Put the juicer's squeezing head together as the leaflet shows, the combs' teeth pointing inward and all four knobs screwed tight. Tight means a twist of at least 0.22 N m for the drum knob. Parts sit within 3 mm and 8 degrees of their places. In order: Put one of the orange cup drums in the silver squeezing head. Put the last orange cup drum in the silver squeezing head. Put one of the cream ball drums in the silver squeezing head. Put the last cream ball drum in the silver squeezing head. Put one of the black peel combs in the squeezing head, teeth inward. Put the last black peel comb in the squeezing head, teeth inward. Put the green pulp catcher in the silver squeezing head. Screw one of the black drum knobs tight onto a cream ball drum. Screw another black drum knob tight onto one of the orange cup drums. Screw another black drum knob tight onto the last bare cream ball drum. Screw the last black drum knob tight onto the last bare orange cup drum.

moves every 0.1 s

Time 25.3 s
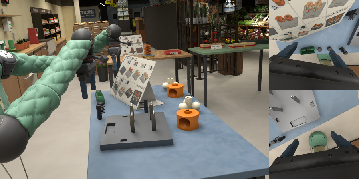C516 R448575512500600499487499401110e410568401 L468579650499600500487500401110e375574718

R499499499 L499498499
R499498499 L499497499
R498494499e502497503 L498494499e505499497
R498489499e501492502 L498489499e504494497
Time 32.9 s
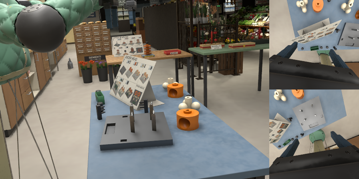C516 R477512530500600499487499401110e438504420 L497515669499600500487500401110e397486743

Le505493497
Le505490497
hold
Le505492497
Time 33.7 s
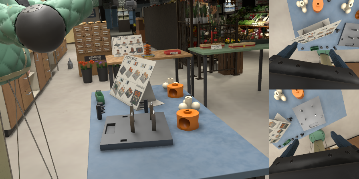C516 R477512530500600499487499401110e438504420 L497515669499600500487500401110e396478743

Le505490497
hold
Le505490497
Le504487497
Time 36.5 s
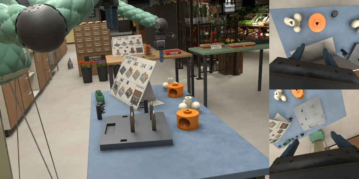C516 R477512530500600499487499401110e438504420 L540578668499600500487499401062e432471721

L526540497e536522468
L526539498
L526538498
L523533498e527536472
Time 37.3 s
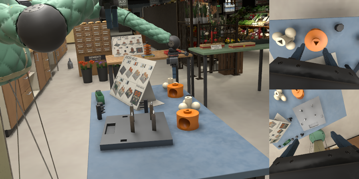C516 R477512530500600499487499401110e438504420 L557604668499600500487499401062e448488705

L501500498
hold
hold
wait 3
L498497499
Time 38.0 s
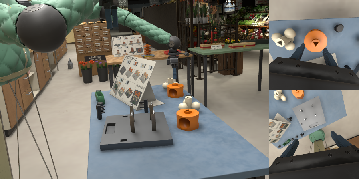C516 R477512530500600499487499401110e438504420 L557604668500600500487500401062e449489705

L497495499
hold
hold
hold
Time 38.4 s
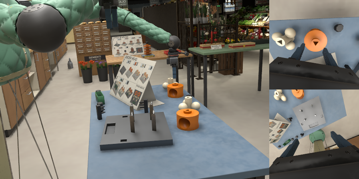C516 R477512530500600499487499401110e438504420 L557603668500600500487500401062e448489705

L500508497
L500517495
L500522495
L500521497501500500500
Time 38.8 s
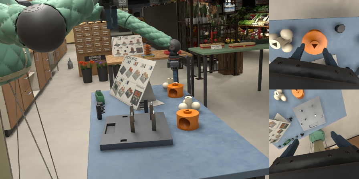C516 R477512530500600499487499401110e438504420 L557609666500600500487499401062e450493702

L499516498e513516481
L498509499
L498503500
hold
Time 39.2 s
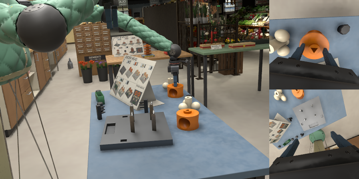C516 R477512530500600499487499401110e438504420 L558616666499600500487500401062e452495700

hold
L499497499
hold
hold
L498498499500500500460
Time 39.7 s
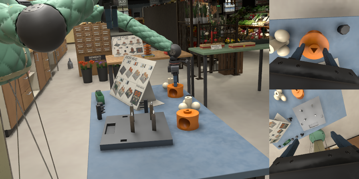C516 R477512530500600499487499401110e438504420 L558616666499600500487500401062e452495700

L498497499500500500460
L499497500500500500460
L499497500500500500460
L498498499500500500463
hold
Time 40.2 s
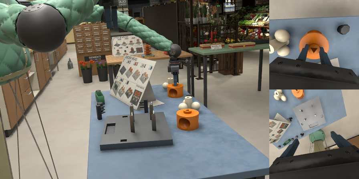C516 R477512530500600499487499401110e438504420 L558616666499600500487500401037e452495700

L499491497
L499479494
L500470484
L502466470e511490484
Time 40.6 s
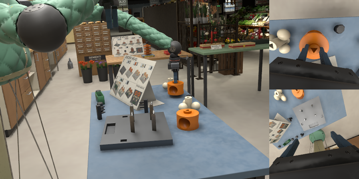C516 R477512530500600499487499401110e438504419 L558610663499600500487500401037e451492701

L502468458e516490477
L500472452e518493474
L498476450500501500500e518495474
L498477450e516494473
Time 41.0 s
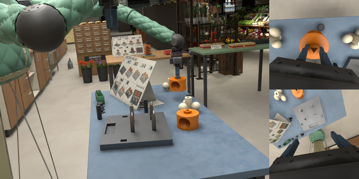C516 R477512530500600499487499401110e438503419 L559598643499600500486500401037e456485695

Re503504505 L495479451e517497472
L491482452e516497473
L489484450e515498473
L486487450e516499471
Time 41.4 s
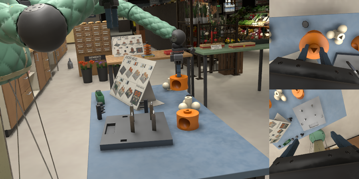C516 R477512530500600499487499401110e438503420 L557591622500600500486500401037e461480688

L484488449500501500500e516500470
L483486451e514498472
L479487452e512500475
L477488453e512499474
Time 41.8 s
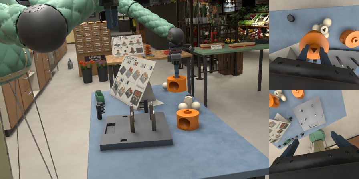C516 R477512530500600499487499401110e439504420 L551588603500600500485500401037e465477680

L474489454e512498473
L472489457500501500500e511500475
L470490458e510501476
L467490458e510497474
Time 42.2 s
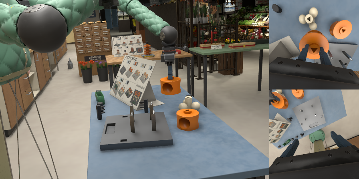C516 R477512530500600499487499401110e439504420 L539583580500600500484500401037e468473672

L465489460
L464489462
L465492466
L468496472e507501480
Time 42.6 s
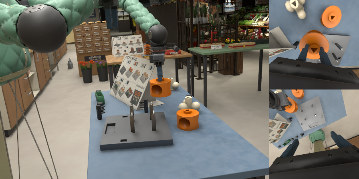C516 R477512530500600499487499401110e439504420 L524580563500600500484500401037e470469665

L473498478500501500500e506501482
L478497483e506504483
L483497487e505505486
L488497490e504505489
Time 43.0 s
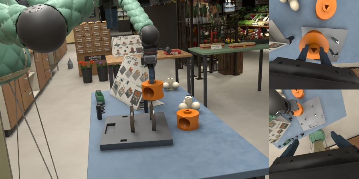C516 R477512530500600499487499401110e439504420 L515580556500600500484500401037e472467660

L492498494e504507490
L495497497e503506493
L497498499e503507493
L498501500e503507493
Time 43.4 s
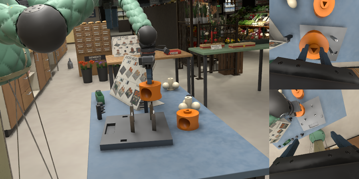C516 R477512530500600499487499401110e439504420 L513580553500600500484500401037e472467659

L499502500
L499501500
L499500501
L499499501
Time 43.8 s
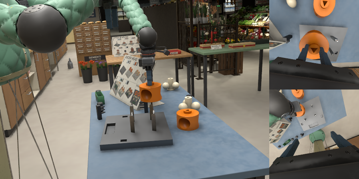C516 R477512530500600499487499401110e439504420 L513582553500600500484500401037e472468659

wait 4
L499498500
hold
L499498501
L499498501
hold
hold
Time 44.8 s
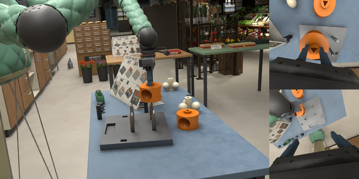C516 R477512530500600499487499401110e439504420 L513582553500600500484500401037e472468659

L499501501
L500504501
L499506501
L499506500
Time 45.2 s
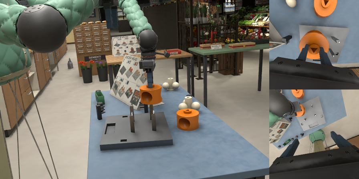C516 R477512530500600499487499401110e439504420 L513585554500600500484500401037e472470659

L499506500
L499507500
L498509500
L498510500
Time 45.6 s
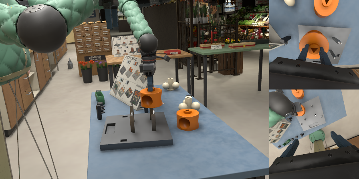C516 R477512530500600499487499401110e439504420 L513590554500600500484500401037e473472658

L498512500e504513490
L499513500e504514490
L499516501e504518491
L499519501e504518490
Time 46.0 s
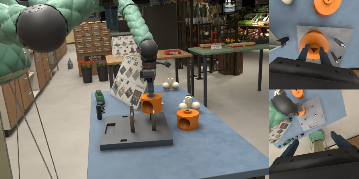C516 R477512530500600499487499401110e439504420 L513597554500600500484500401037e474476656

L498521501e504519489
L499519501e504520489
L499516501e503520492
L499512500e503515490
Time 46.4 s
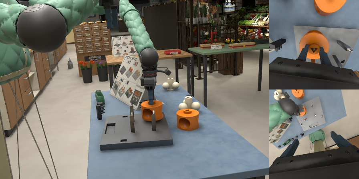C516 R477512530500600499487499401110e439503420 L513606554500600500484500401037e475482654

L499509500
L499505500
L498503501
L498501501
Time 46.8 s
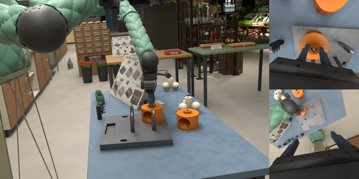C516 R477512530500600499487499401110e439504420 L513609553500600500483500401036e475484653

L499500501500500500500
hold
hold
R499499501500500500460 L499500501500499500526
R499499501500500500460
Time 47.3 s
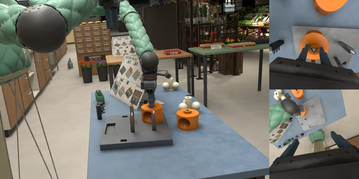C516 R477512530500600499487499401110e439504420 L513609553500600500483500402036e475484653

R499498501500500500460
R499498501500500500473
hold
hold
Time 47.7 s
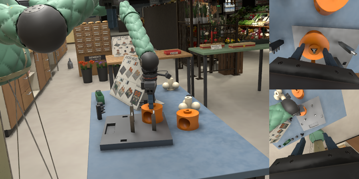C516 R477512530500600499487499401062e439504420 L513609554500600500483500401062e475484653

L499496500
L500485501
R499500500 L503474505
R506508502e499493498 L512470516e496490510
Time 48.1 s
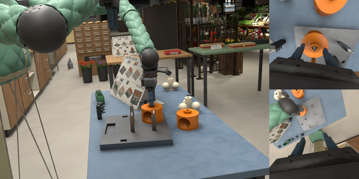C516 R477512530500600499487499401062e439504420 L514604554500600500483500401062e474482656

R516519503e499481495 L521473528e496492515
R525528505e500474497 L527483537e494501519
R531536506e504484503 L530493542e495507518
R533538506e507503510 L531496544e494508518
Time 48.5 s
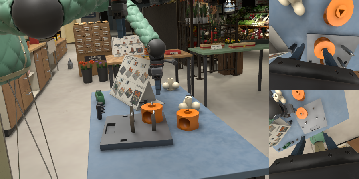C516 R487525532499600499487499401062e439494419 L525597569500600500483500401062e471478666

R533538506 L530496544e494507517
R532538506 L528495546
R531538506 L524495546
R532538506 L522494547e493509517
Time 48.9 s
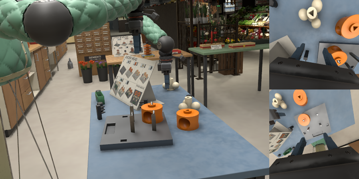C516 R501540534499600499487499401062e442501425 L536596587499600499483499401062e466479677

R531538505 L521495546e495507512
R531537505 L520495546e495508511
R532540504 L519495548e494509512
R533539505 L518495550e494509512
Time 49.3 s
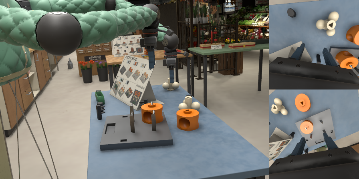C516 R517560538499600499487499401062e446509433 L546594611499600499483499401062e461479687

R533537505 L516496549e494509511
R531538505 L514497549e495512510
R530538505 L513497551e495512509
R531536506 L511499550e495512508
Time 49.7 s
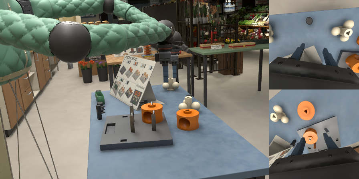C516 R532577540499600499487499401062e449516443 L553594634499600499483499401062e455480696

R532536505 L509502550e497514506
R533537505 L507504551
R531540505 L505508551
R527532504 L504507551e499516503
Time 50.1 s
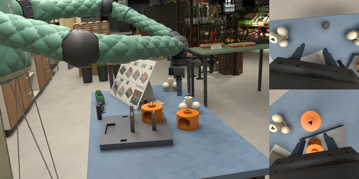C516 R546594543499600499487499401062e453522457 L557596657499600499483499401062e450484703

R521524503 L503506551e499513502
R514517502 L501505551
R508510501 L499505550
R504503499 L497505551e499515501
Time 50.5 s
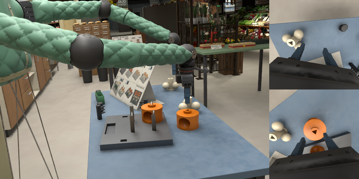C516 R554602544499600499487499401062e455526465 L558600680499600499483499401062e445488709

R501501499500500499500 L496505549
L496503544
L495504534
L496501522
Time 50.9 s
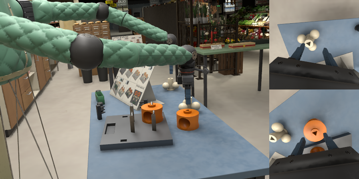C516 R554603544500600499487499401062e455526466 L556603699500600499483499401062e440490714

L496500514
L498499506
L498499503
L498498500
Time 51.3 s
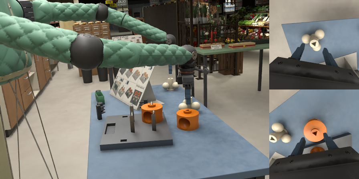C516 R555603544500600499487499401062e455526466 L555604703500600499483499401062e439491715

hold
L499497499
hold
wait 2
R498497499 L498497498
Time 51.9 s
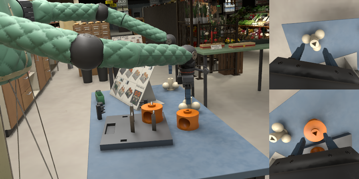C516 R555603544500600499487499401062e455526466 L555604703500600500483499401062e439491715

L498496498
R498497498 Le513504486
hold
hold
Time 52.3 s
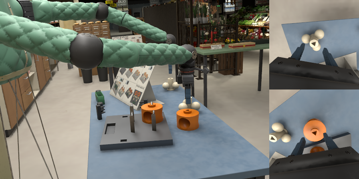C516 R554603544500600499487499401062e455525465 L555603703500600500483499401062e440490715

L498498499
R498503499
R497512498
R497521497
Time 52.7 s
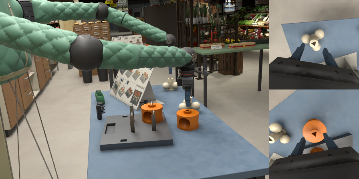C516 R554605544500600499487499401062e454526466 L555604703500600500483499401062e440490715

R497525496
R498522497
R499514498
R498507498
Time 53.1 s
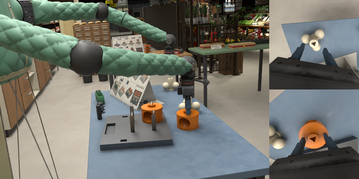C516 R554615543500600499487499401062e453531468 L555604703500600500483500401062e440490715

hold
hold
R499498499
hold
R499499500500500500460
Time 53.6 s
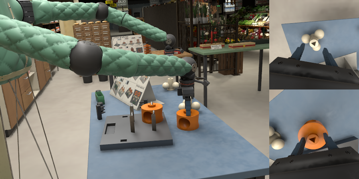C516 R554616543500600499487499401062e453531468 L555603703500600500483500401062e440490715

R498498499500500500460
R498498499500500500460
R499498499500500500460
R499499499500500500490
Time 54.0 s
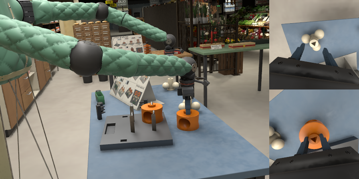C516 R554616543500600499487499401037e453531468 L555604703500600500483500401062e440490715

R499499499500500500490
R498493499500500499490
R496482498
R492469496
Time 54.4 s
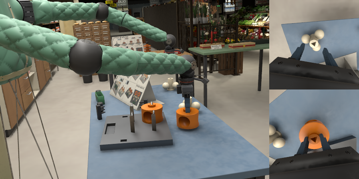C516 R553614542501600499487499401037e453530466 L555604703500600500483499401062e440490715

R484459493
R477455489501499500500
R474457488e497490479
R473459487e496491480
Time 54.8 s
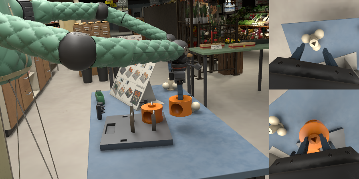C516 R545596538501600500488500401037e451523451 L555603703500600500483500401062e439490715

R471462486500499501500e494490479
R467466484
R462472482
R461479481500499500500
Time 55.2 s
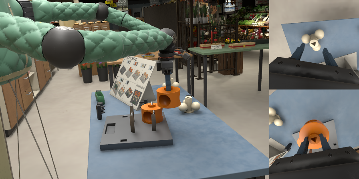C516 R531583532501600500489500401037e445518436 L555604703500600500483499401062e440490715

R464486482
R470493485500499501500
R476498488
R481499491
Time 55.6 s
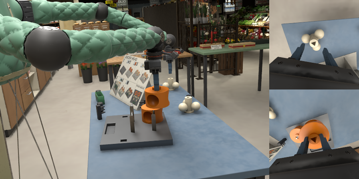C516 R517580524500600500490500400037e439517424 L555603703500600500483500401062e440490715

R486498493
R491497495
R494497497
R496498498
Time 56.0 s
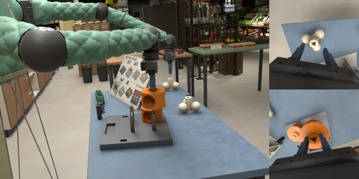C516 R514580523500600500490500400037e437517421 L555604703500600500483499401062e440491715

R497500498
R498501499
R498501499
R498500499
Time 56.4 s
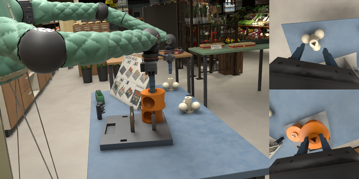C516 R513581523500600499490499400037e436518421 L555604703500600500483500401062e440490714

R499499499
hold
hold
R498503499 L498504500
R497508498 L498511500
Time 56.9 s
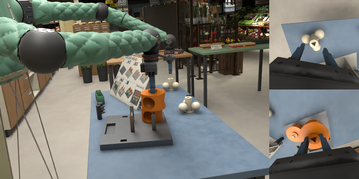C516 R513582523500600499490499400037e436518421 L555604703500600500483500401062e440491714

R498509499 L498518500
R499508499 L498522500
R498508499 L497521500
R498508499 L497516500
